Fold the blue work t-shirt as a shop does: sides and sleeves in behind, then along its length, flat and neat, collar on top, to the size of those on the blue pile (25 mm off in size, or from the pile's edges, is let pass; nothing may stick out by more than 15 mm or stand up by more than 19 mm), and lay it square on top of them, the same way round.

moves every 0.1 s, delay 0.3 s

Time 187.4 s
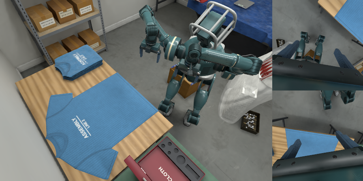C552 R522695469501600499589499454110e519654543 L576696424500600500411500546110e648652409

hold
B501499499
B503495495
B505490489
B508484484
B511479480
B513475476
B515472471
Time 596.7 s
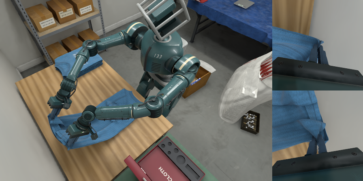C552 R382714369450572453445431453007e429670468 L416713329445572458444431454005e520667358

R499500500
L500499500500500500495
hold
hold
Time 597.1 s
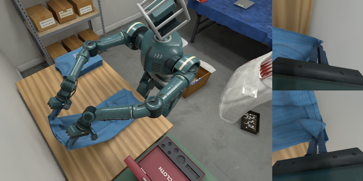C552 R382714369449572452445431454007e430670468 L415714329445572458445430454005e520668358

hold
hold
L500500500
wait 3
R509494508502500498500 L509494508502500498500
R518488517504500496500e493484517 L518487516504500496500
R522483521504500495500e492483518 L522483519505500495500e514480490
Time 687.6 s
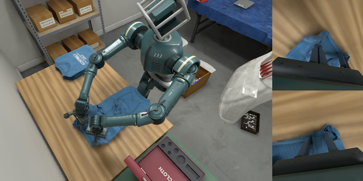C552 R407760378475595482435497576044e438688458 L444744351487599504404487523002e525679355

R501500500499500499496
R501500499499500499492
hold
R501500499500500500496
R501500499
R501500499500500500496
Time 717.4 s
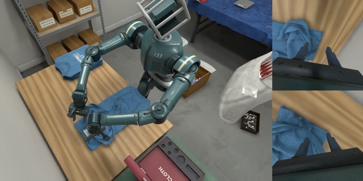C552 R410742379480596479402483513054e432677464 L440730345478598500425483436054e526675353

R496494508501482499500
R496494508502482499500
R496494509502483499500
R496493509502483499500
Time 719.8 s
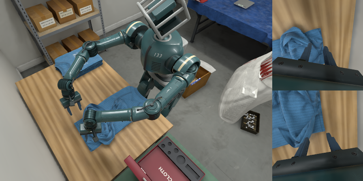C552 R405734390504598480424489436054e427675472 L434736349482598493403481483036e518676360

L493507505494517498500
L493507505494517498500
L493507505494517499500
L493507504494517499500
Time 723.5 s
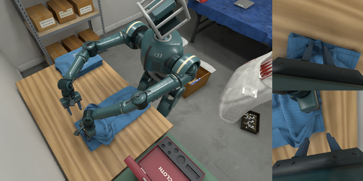C552 R405734390504598480424489436054e427675472 L421761357476595479435500576030e505689382

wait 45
L500500500500500500497
hold
hold
hold
hold
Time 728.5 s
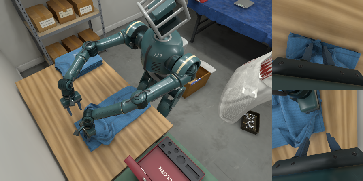C552 R405734390504598480424489436054e427675472 L421761357476595479435500576030e505689382

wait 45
L500500501501500500497
hold
L499501500
hold
hold
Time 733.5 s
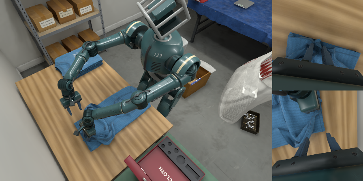C552 R405734390504598480424489436054e427675472 L421761358476595480435500576024e505689382

hold
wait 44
L500500500500500500497
hold
hold
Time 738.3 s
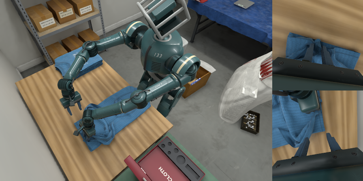C552 R405734390504598480424489436054e427675472 L420761358476595480435500576024e504689383

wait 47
L500500500500500500497
hold
hold
hold
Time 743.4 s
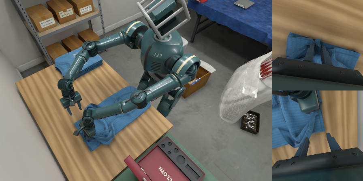C552 R405734390504598480424489436054e427675472 L420761358476595480435500576020e504689383

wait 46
L500500501500500500497
hold
hold
hold
hold
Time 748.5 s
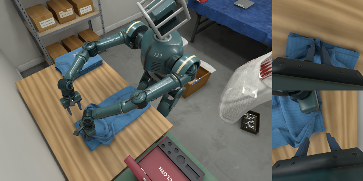C552 R405734390504598480424489436054e427675472 L420761358476595480435500576015e504689383

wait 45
L500500500500500500497
hold
L499500500500500500497
hold
L500500501500500500503
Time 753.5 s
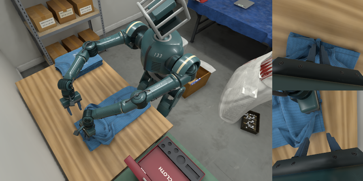C552 R405734390504598480424489436054e427675472 L420761358476595480435500576012e504689383

hold
L500500499500500500494
L500500500500500500494
hold
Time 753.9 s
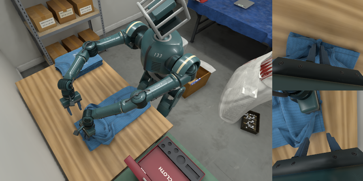C552 R405734390504598480424489436054e427675472 L420761358476595480435500576012e504689384

hold
hold
hold
hold
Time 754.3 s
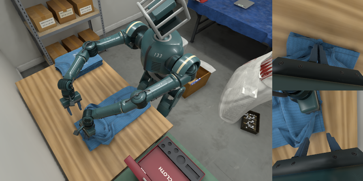C552 R405734390504598480424489436054e427675472 L420761358476595480435500576004e504689383

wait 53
L501492496501500502500
L502483493502499504500
L504479491503498504500
L504480492503498504500
R500500500 L505482490503498505500
L507483488503498505500
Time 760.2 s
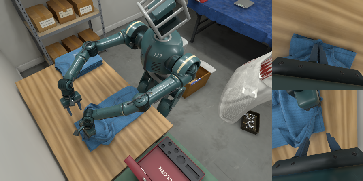C552 R405734390504598480424489436054e427675472 L421756356473595482434496575004e507687377

L509485486503498504500
L509487486503498504500
L510489485503498505500
L511490483503498505500
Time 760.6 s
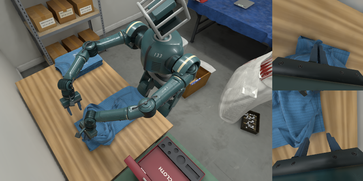C552 R405734390504598480424489436054e427675472 L424749352468593485433489573004e514683366

L512492482502498504500
L512494482502498504500
L513497482503498505500
L514499481503498505500
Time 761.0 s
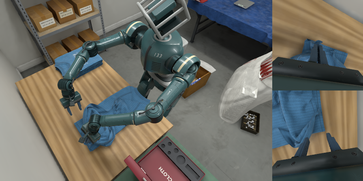C552 R405734390504598480424489436054e427675472 L428744345462592488431481570004e522681358

L514501481503498504500
L513503482503498504500
L512505482502498505500
L512507482502497505500
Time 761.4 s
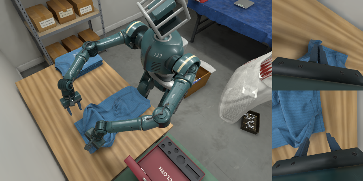C552 R405734390504598480424489436054e427675472 L434743337456589490431473567004e531681351

L512509483502497505500
L511510484502498504500
L507507490
L502502497501500501500
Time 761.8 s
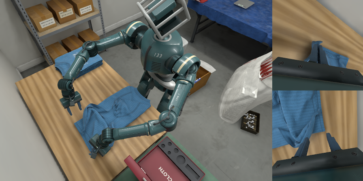C552 R405734390504598480424489436054e427675472 L439745329450586491430466563004e538683347

hold
hold
hold
hold
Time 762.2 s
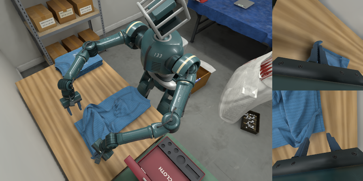C552 R405734390504598480424489436054e427675472 L442747326447585493431463562004e542686346

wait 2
R500501499
R498508497501500501500
R496516494502500502500
R495519492503500503500
R495519492503500503500
R495519492502500503500
R495520492502501503500
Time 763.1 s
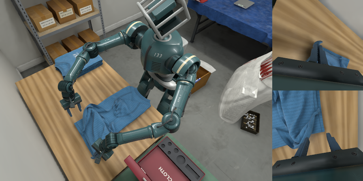C552 R404737389502598481424489436054e429676469 L442747326448585493431463562004e542686346

R496520492502501503500
R496519492502500503500
R497519496
R499520499
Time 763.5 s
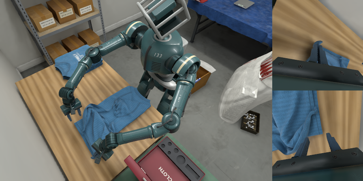C552 R402745385498599485424489436054e434680461 L442747326448585493431463562004e542686346

R500521500
R501520500
R503513502502500499500
R506506506503500497500
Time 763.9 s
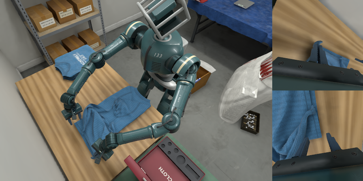C552 R401754384496599487425488435054e440684455 L442747326448585493431463562004e542686346

R508502506503500496500
R507502507503501497500
R505504504502500498500
R501505502
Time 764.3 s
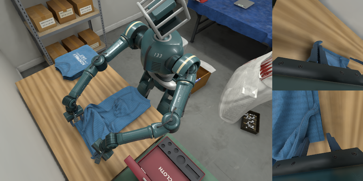C552 R403760385498599489425491435054e442687453 L442747326448585493431463562004e542686346

R500504500
hold
hold
hold
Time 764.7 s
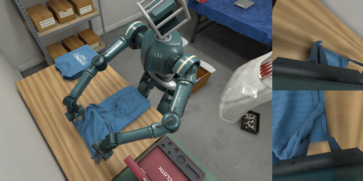C552 R404761387501600492424495435054e442688453 L442747326448585493431463562004e542686346

hold
R500502500
R500503500
R500504499
R500504500
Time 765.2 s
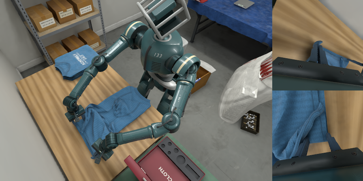C552 R404762387501600492424495435054e443688452 L442747326448585493431463562004e542686346

R501504500
R500503500
R500502500
R500503500
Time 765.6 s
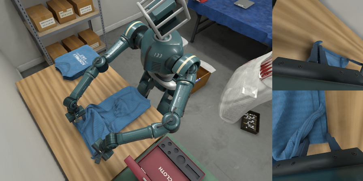C552 R404763386501600492424495435054e444689451 L442747326448585493431463562004e542686346

hold
hold
R500503500
hold
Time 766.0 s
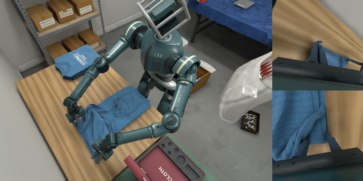C552 R404764386501600492424496435054e445689450 L442747326448585493431463562004e542686346

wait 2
R500503501
R502503502
R503504503
R503504503
R503504504
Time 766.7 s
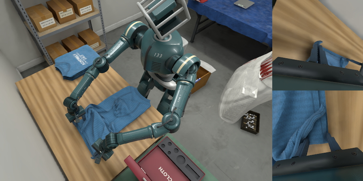C552 R405764387501600492424496435054e445689450 L442747326447585493431463562004e542686346

R504504504
R504504504
R504504504
R503504503
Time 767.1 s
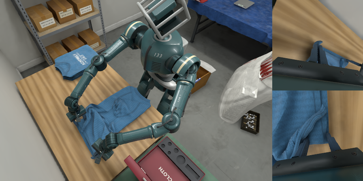C552 R406764388501600492424495435053e441689455 L442747326447585493431463562004e542686346

hold
hold
hold
L504502499501500500500
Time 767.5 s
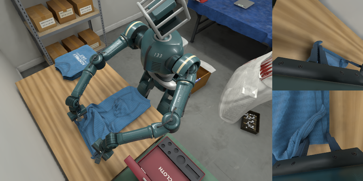C552 R407764388501600492424495435053e439689458 L442747326448585493431463562004e542686346

L509504499502501499500
L511505500503501499500
L511504500504501499500
L511504500503501499500
L511504499503501498500
L511505500503502498500
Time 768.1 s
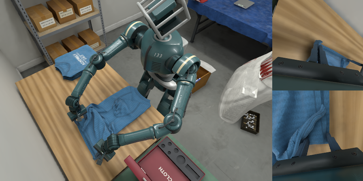C552 R407764388501600492424495435053e439689458 L445748326448585495431462562004e544686345

L510504499503501499500
L506503500
L502501500
hold
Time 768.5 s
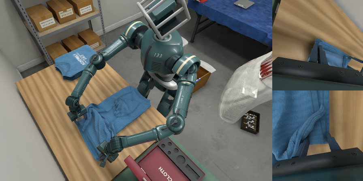C552 R407764388501600492424495435053e439689458 L450750326450587500431460561004e547687344

hold
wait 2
L501502498501501500500
L503503497
L504503497501500500500
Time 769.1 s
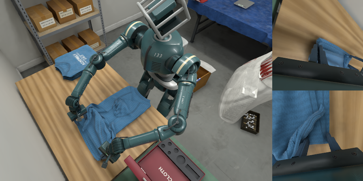C552 R407764388501600492424495435053e439689458 L451751326450587502432459561004e549687344

L504502497501500501500
L504503497501500501500
L504503497501500501500
L504503497502500501500
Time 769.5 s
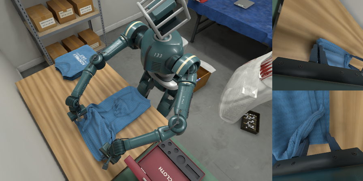C552 R407764388501600492424495435054e439689458 L452752325450587503432458560004e549688344

L504503497
R500500500 L499500500500500500500
hold
hold
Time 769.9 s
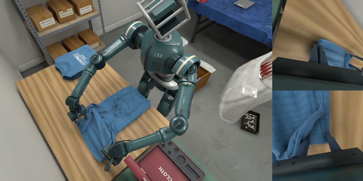C552 R407764388501600492424495435054e439689458 L454753324449586506433456560004e551689344

hold
hold
hold
hold
hold
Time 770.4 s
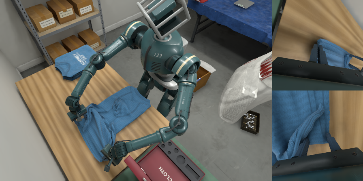C552 R407764388501600492424495435054e439689458 L454753324449586505433456560004e551689344

L497501499
L493503497499499501500
L492504495499498502500
L493503495498497502500
L493502495497497502500
L492502496497498502500
L492503495498498501500
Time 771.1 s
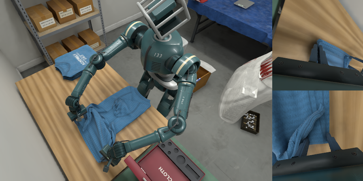C552 R407764388501600492424496435054e439689458 L451754323447585504433456559004e549690345

L493503495498497501500
L493503496498497502500
L493503496498497502500
L492503496497497502500
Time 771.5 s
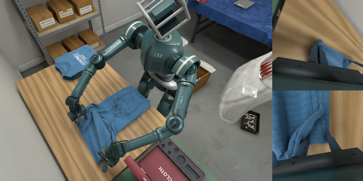C552 R407764388501600492424495435054e439689458 L448755321445584499432456558004e546691346

L491503496497497502500
L492503496498498502500
L492503495498498502500
L492502496497497502500
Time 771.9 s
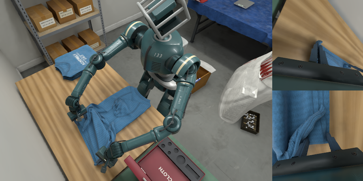C552 R407764388501600492424496435054e439689458 L445756319443582494430456557004e544692347

L493502497497497501500
L495501498
hold
hold
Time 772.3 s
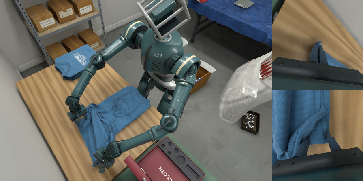C552 R407764388501600492424496435054e439689458 L441757317441580489430456556004e541693349

hold
hold
L498492502499499498500
L496483505498499496500
L493480508497499496500
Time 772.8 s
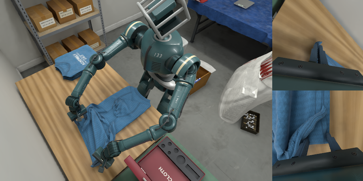C552 R407764388501600492424495435054e439689458 L440757317441580487429456555004e540693349

L493482511497499495500
L491484513498499495500
L490485514498500495500
L489488517498500495500
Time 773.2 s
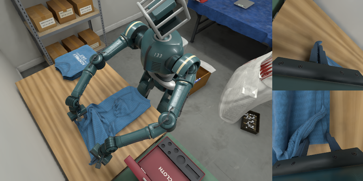C552 R407764388501600492424496435054e439689458 L438751320445582484426462556004e538688349

L488490517497499495500
L487492519498499495500
L488495519498500495500
L488498519498500495500
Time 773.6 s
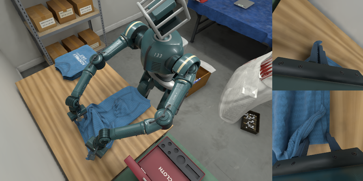C552 R407764388501600492424496435054e439689458 L434745326451585480423469556004e533683350

L488501520498499494500
L487503520498499494500
L488505519497500495500
L489508519497500495500
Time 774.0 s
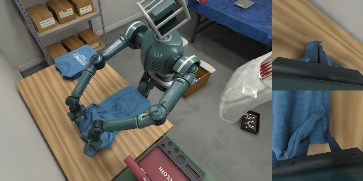C552 R407764388501600492424496435054e439689458 L429743334458588477421477557004e526681355

L490511518498499495500
L491513517498499495500
L493515516498499495500
L494517515498499495500
